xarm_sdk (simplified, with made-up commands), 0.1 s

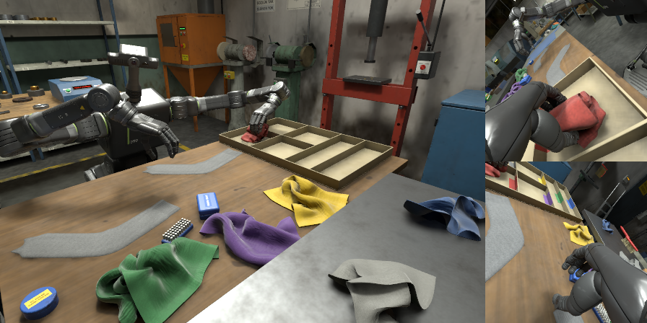R 590 -151 934, 9 10 -99, 63 76 14, 45, tips 15 16 124, 21 77 126, 4 77 126, -13 78 122, -28 80 109. L 493 398 846, 3 -24 -97, 5 97 -24, 38, tips 15 -20 125, 21 -73 125, 4 -73 125, -12 -74 122, -28 -76 109. Base. Camera 1329 -550 1272, -64 65 -42, 72 70 -2
right.set_servo_cartesian([589.7, -151.1, 934.4, 172.0, 0.3, 140.1])
right.set_gripper_position(403)
right.move_thumb(14.9, 16.4, 124.2)
right.move_index(21.1, 77.0, 125.5)
right.move_middle(3.7, 76.8, 125.5)
right.move_ring(-12.5, 77.8, 121.8)
right.move_little(-27.7, 79.5, 109.4)
left.set_servo_cartesian([493.0, 398.5, 846.4, -166.0, 2.1, 177.5])
left.set_gripper_position(336)
left.move_thumb(14.8, -20.1, 124.6)
left.move_index(21.2, -73.0, 125.3)
left.move_middle(4.2, -73.1, 125.5)
left.move_ring(-12.2, -73.6, 121.6)
left.move_little(-27.8, -75.6, 109.5)
base.move(0.0, 0.0, 0.0)

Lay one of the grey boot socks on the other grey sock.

right.set_servo_cartesian([589.7, -151.4, 934.3, 172.0, 0.2, 140.1])
right.set_gripper_position(404)
right.move_thumb(15.2, 16.8, 124.7)
right.move_index(21.0, 77.2, 125.5)
right.move_middle(3.8, 76.3, 125.5)
right.move_ring(-12.5, 78.0, 121.8)
right.move_little(-27.6, 78.9, 109.4)
left.set_servo_cartesian([492.8, 400.1, 856.9, -166.1, 2.1, 177.5])
left.set_gripper_position(374)
left.move_thumb(14.8, -19.1, 124.6)
left.move_index(21.2, -75.0, 125.3)
left.move_middle(4.2, -74.1, 125.5)
left.move_ring(-12.2, -74.6, 121.6)
left.move_little(-27.8, -76.6, 109.5)
base.move(-0.1, 0.1, 0.0)
